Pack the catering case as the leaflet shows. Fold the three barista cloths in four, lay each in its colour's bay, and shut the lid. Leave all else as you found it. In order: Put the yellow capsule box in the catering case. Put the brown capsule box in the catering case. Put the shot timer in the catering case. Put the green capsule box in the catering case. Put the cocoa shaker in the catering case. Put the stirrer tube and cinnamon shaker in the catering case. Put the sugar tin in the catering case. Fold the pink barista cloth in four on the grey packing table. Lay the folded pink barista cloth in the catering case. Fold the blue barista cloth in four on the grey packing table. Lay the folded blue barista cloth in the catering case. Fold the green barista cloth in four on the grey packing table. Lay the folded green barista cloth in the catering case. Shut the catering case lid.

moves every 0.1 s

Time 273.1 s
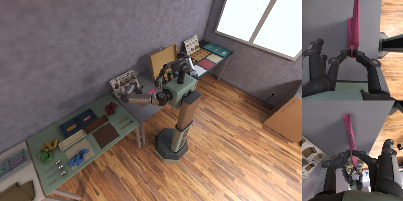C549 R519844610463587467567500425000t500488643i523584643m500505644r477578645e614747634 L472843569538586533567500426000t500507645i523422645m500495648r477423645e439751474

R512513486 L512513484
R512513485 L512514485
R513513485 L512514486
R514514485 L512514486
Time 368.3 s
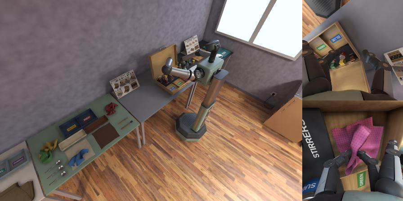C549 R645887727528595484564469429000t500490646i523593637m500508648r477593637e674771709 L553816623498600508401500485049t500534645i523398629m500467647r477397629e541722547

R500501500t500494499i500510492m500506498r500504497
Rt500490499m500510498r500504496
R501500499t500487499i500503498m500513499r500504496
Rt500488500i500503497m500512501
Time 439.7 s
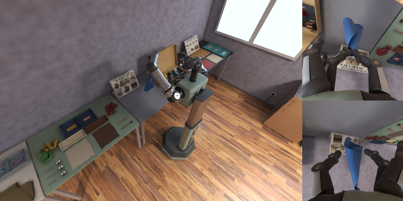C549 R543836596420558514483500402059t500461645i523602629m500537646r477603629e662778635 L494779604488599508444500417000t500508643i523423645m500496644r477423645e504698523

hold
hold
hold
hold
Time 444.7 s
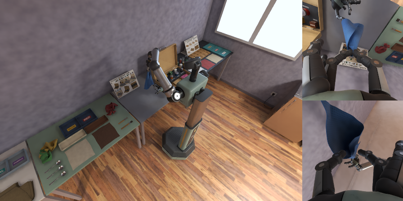C549 R511840606421441482522500403030t500474644i523601630m500521645r477597634e617825588 L494767604488599508443500417000t500508643i523423645m500496644r477423645e509691522

Ri500502498
hold
Rr500504496
hold
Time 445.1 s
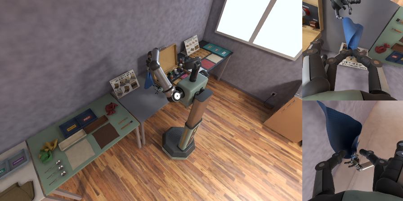C549 R511840606421441482522500402036t500472645i523602629m500525646r477600632e617825588 L494767604488599508444500417000t500508643i523423645m500496644r477423645e509691522

Rr500504497
hold
hold
hold
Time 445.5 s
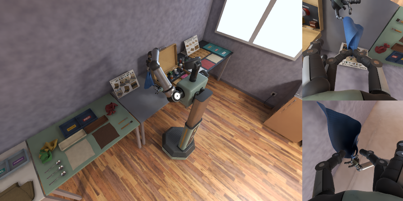C549 R511840606421441482522500402036t500472645i523602629m500525646r477603629e617825588 L494767604488599508444500417000t500508643i523423645m500496644r477423645e509691522

R501498499
hold
R499497499t500501500
R496495497t500500501e492498499
R492492495t500501500m500498500r500499501
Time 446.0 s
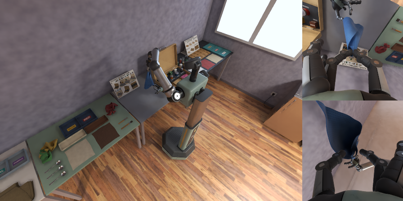C549 R509839605421442482522500402036t500473645i523602629m500525646r477603629e616825588 L494767604488599508444500417000t500508643i523423645m500496644r477423645e509691522

R489490493t500505499i500498502m500492498r500497503
R487489492t500501500i500501500m500499500r500499500
R486489493t500506499i500499502m500494499r500498502
R487489494t500500501i500501499m500502501r500501499
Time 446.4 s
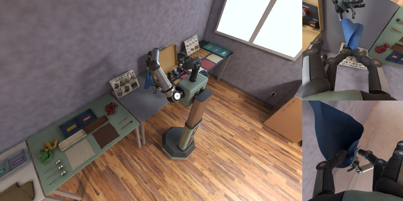C549 R503835603421441482522500402028t500476645i523603629m500521646r477600632e613823589 L494767604488599508444500417000t500508643i523423645m500496644r477423645e509691522

R490491495r500503497
R494493496i500501499r500503497
R496494497i500504496
R498496498i500504496r500503497
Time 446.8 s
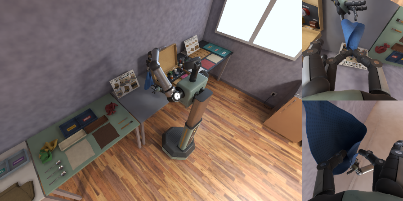C549 R500832601421441482522500402030t500475645i523600631m500523646r477600631e612822590 L494767604488599508444500417000t500508643i523423645m500496644r477423645e509691522

hold
Ri500502498
hold
R502498499
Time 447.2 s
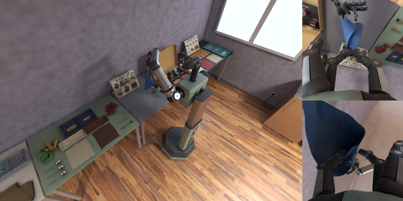C549 R500832601421441482522500402031t500475645i523600632m500523646r477600631e612822590 L494767604488599508444500417000t500508643i523423645m500496644r477423645e509691522

hold
hold
hold
hold
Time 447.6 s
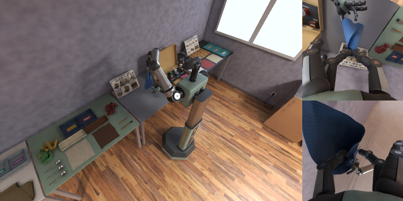C549 R500832601421441482522500402031t500475645i523600632m500523646r477600631e612822590 L494767604488599508444500417000t500508643i523423645m500496644r477423645e509691522

hold
hold
hold
hold
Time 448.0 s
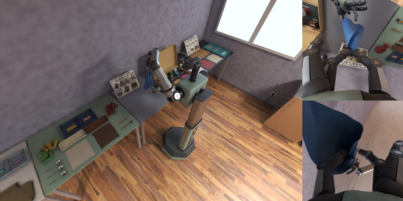C549 R500832601421441482522500402031t500475645i523600632m500523646r477600631e612822590 L494767604488599508444500417000t500508643i523423645m500496644r477423645e509691522

hold
hold
hold
hold
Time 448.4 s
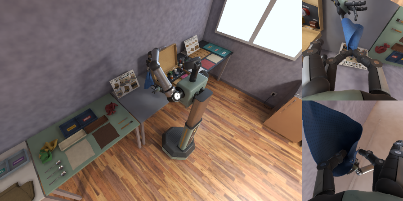C549 R500832601421441482522500402031t500475645i523600632m500523646r477600631e612822590 L494767604488599508444500417000t500508643i523423645m500496644r477423645e509691522

hold
hold
hold
hold
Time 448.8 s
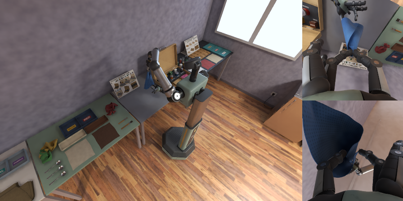C549 R500832601421441482522500402031t500475645i523600632m500523646r477600631e612822590 L494767604488599508444500417000t500508643i523423645m500496644r477423645e509691522

hold
hold
hold
hold
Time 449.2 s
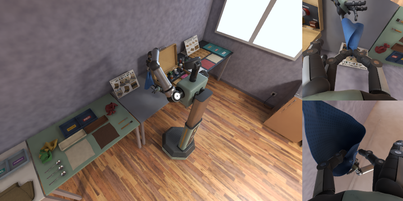C549 R500832601421441482522500402031t500475645i523600632m500523646r477600631e612822590 L494767604488599508444500417000t500508643i523423645m500496644r477423645e509691522

hold
hold
hold
hold
hold
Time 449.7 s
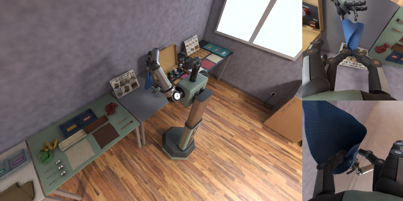C549 R500832601421441482522500402031t500475645i523600632m500523646r477600631e612822590 L494767604488599508444500417000t500508643i523423645m500496644r477423645e509691522

hold
hold
hold
hold
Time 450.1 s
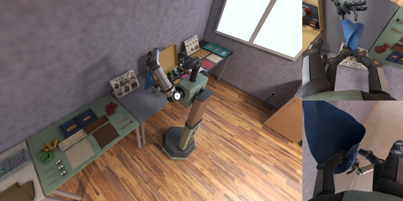C549 R500832601421441482522500402031t500475645i523600632m500523646r477600631e612822590 L494767604488599508444500417000t500508643i523423645m500496644r477423645e509691522

hold
hold
hold
R501499499
R502501500
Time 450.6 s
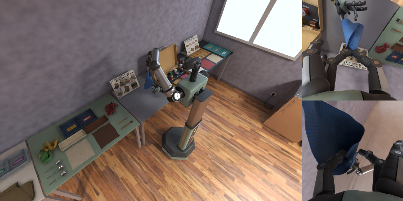C549 R500832601421441482522500403031t500475645i523600632m500523646r477600631e612822590 L494767604488599508444500417000t500508643i523423645m500496644r477423645e509691522

R503503501t500503499m500499500r500502498
R504503501m500498500
R504501500t500509497i500501499m500488497r500500499
R503500500t500502500i500503497m500498500r500503497
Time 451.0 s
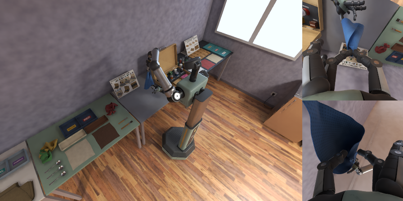C549 R501834602421442482522500403021t500479644i523599632m500517645r477599633e612823588 L494767604488599508444500417000t500508643i523423645m500496644r477423645e509691522

R502499500t500505499i500503498m500493498r500503498
Rt500498501m500504502r500502498
Rt500500501i500504497m500501501r500504496
hold
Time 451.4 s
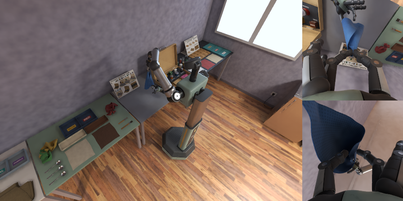C549 R501834602421441482522500402021t500480645i523602629m500518646r477601631e612823588 L494767604488599508444500417000t500508643i523423645m500496644r477423645e509691522

Rt500505499i500499500m500493498r500501500
Rt500501500i500500499m500499500r500501499
Rt500503499i500501499m500497499
Rt500508497i500501499m500489496r500497502
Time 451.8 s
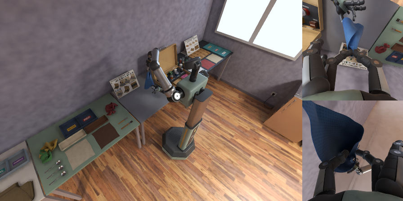C549 R501834602421441482522500402016t500482644i523599633m500515645r477600632e612823588 L494767604488599508444500417000t500508643i523423645m500496644r477423645e509691522

Rt500502501i500504496m500499501r500502498
Rt500503499i500503497m500496499r500503497
Rt500509497i500501499m500488495r500502498
Rt500498501i500504496m500503501r500505496
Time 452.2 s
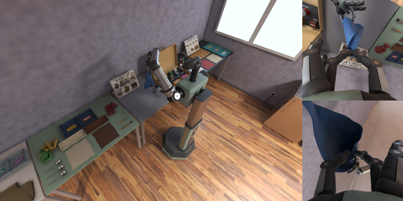C549 R501834602421441482522500402000t500488643i523597634m500506643r477597634e612823588 L494767604488599508444500417000t500508643i523423645m500496644r477423645e509691522

Rt500503499i500503497m500496499r500503497
Rt500509497i500501499m500488495r500501499
Rt500517492i500498502m500475486r500497503
Rt500516492i500496503r500495504
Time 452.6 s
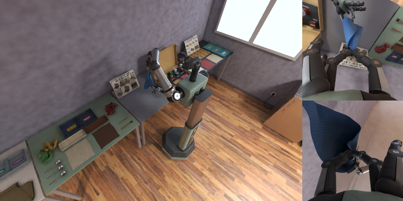C549 R501834602421441482522500402000t500490643i523595636m500504643r477595635e612823588 L494767604488599508444500417000t500508643i523423645m500496644r477423645e509691522

Ri500496503m500478488r500495503
Rt500516493i500496503r500495503
Ri500495503r500496503
Ri500497502m500479488r500493504
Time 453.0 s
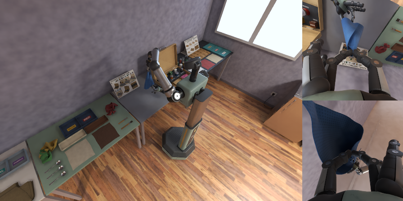C549 R501834602421441482522500402000t500491643i523590639m500504643r477591639e612823588 L494767604488599508444500417000t500508643i523423645m500496644r477423645e509691522

Rt500516492
Ri500496502m500478487r500497502
Ri500496502r500497502
Rr500496502
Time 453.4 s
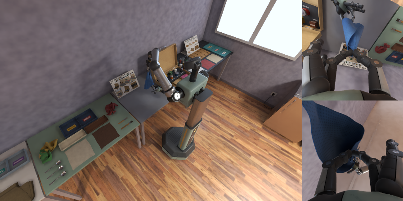C549 R501834602421441482522500402000t500491643i523585642m500504643r477585642e612823588 L494767604488599508444500417000t500508643i523423645m500496644r477423645e509691522

Ri500496502r500498501
Ri500496502
Ri500496502r500499500
Ri500496502
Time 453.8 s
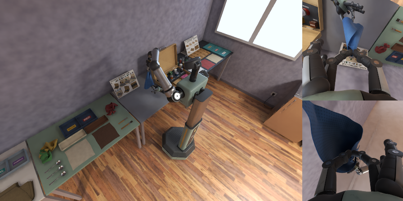C549 R501834602421441482522500402000t500491643i523581644m500504643r477581644e612823588 L494767604488599508444500417000t500508643i523423645m500496644r477423645e509691522

hold
Ri500497501r500497501
Rr500497501
Rr500497501
Ri500499500
hold
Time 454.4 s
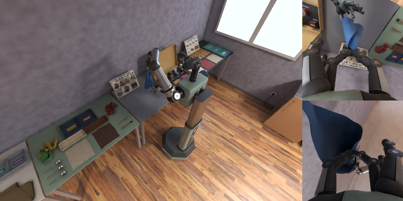C549 R501834602421441482522500402000t500491643i523578645m500504643r477578645e612823588 L494767604488599508444500417000t500508643i523423645m500496644r477423645e509691522

hold
hold
hold
hold
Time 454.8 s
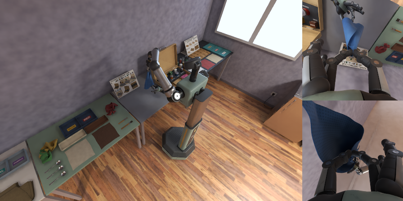C549 R501834602421441482522500402000t500491643i523577645m500504643r477578645e612823588 L494767604488599508444500417000t500508643i523423645m500496644r477423645e509691522

hold
hold
hold
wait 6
R501498497500502499500 L502500499
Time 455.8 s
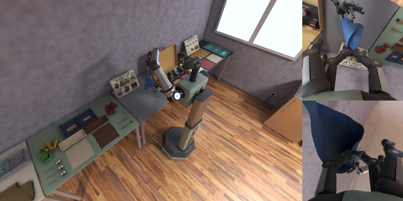C549 R501834602421441482522500402000t500491643i523577645m500504643r477578645e612823588 L494767604488599508444500417000t500508643i523423645m500496644r477423645e509691522

R502498495500504497500 L502501499
R505499493500506496500 L501502500
R506499491501508495500 L501503501
R506499489500508494500 L501504501
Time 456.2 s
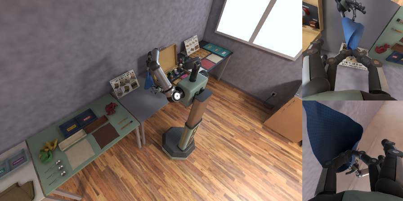C549 R502834600416446489513499401000t500491643i523577645m500504643r477578645e619821596 L494768604489599508444500417000t500508643i523423645m500496644r477423645e509692523

R505499489500508494500 L501504501
R505500489501508494500 L500503500
R504499490501508494500e508495510 L500503500
R505499490500508495500m500477487e506496508 L500503501
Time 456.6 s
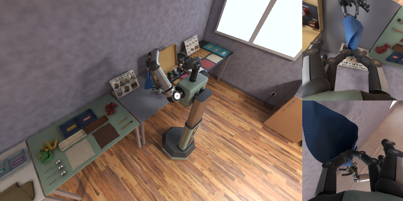C549 R504835596411454500501499400000t500491643i523577645m500504643r477578645e625819603 L494770605488599508444500417000t500508643i523423645m500496644r477423645e509693524

R505499490500508495500t500516492 L501503501
R505499491500507495500 L501503501
R504498492500506496500 L501502501
R503500494500504497500 L500502499
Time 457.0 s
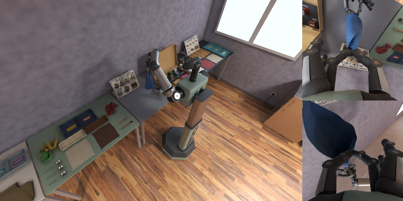C549 R506835593408461510490500401000t500491643i523577645m500504643r477578645e628819605 L494771606488599508444500417000t500508643i523423645m500496644r477423645e509694525

R502500496500503498500 L500501499
R501499497
hold
hold
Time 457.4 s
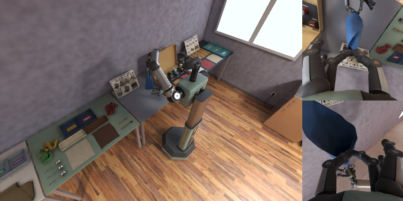C549 R506835592408463512487500401000t500491643i523577645m500504643r477578645e629819605 L493772606488599508444500417000t500508643i523423645m500496644r477423645e509694525

hold
hold
hold
hold
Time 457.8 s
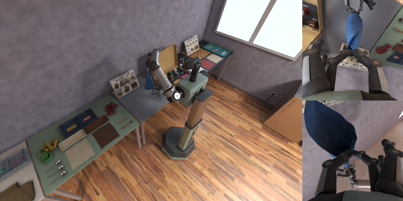C549 R506835592408463512487500401000t500491643i523577645m500504643r477578645e629819605 L493772606488599508444500417000t500508643i523423645m500496644r477423645e509694525

hold
hold
hold
hold
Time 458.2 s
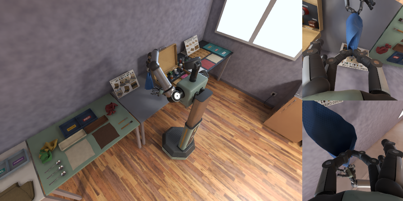C549 R506835592408463512487500401000t500491643i523577645m500504643r477578645e629819605 L493772606488599508444500417000t500508643i523423645m500496644r477423645e509694525

hold
hold
hold
hold
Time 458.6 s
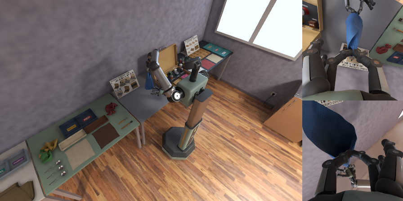C549 R506835592408463512487500401000t500491643i523577645m500504643r477578645e629819605 L493772606488599508444500417000t500508643i523423645m500496644r477423645e509694525

hold
hold
R500498498500500496500 L502502501500499500500
R500497497500499492500 L503504504500497500500
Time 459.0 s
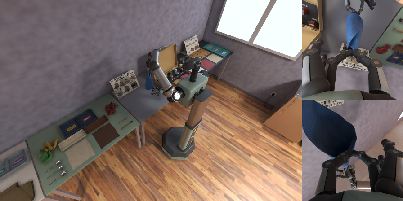C549 R506835591406467512487500401000t500491643i523577645m500504643r477578645e629818606 L494773607489599507444500417000t500508643i523423645m500496644r477423645e509695525

R500495496499498489500 L504506507500495500500
R501495495499498486500 L504508509500494500500
R501494493499498484500 L505509510500494500500
R501494493499498484500 L504509510500494500500
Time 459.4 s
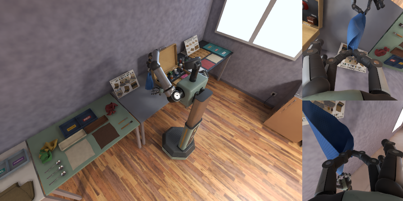C549 R506833589401487510490501400000t500490643i523577645m500504643r477578645e634811615 L495776612488599506452499412000t500508643i523423645m500495644r477423645e511698531

R500494493499497484500 L504509509500494500500
R500494493499497484500 L504509508500493500500
R500494493498498484500 L504509507501493500500
R500493493498498484500e498475518 L504509507501494500500
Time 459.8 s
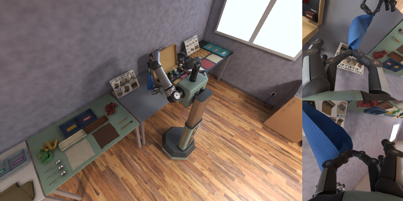C549 R506832587401512506494501400000t500490643i523577645m500503643r477578645e636802623 L497781616488599505461500408000t500508643i523423645m500495644r477423645e513702536

R501492493499497484500 L503509506500494500500
R501493493499497484500 L503510506500494500500
R502493494499498484500t500517491 L503511505500494500500
R502493494499498484500 L502510504500494500500
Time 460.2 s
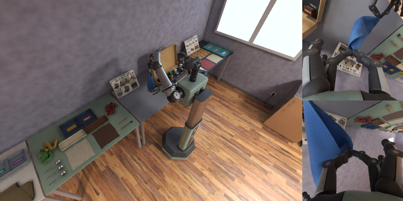C549 R506829584406535503498501400000t500490643i523577645m500503643r477578645e634791630 L497785619488599503470499405000t500508643i523423645m500495644r477423645e516706541

R502492493498498484500 L502510503500495500500
R502493493498499484500 L502510502501496500500
R502493493498501484500 L502510502
R503493492498503485500 L502510502500501500500
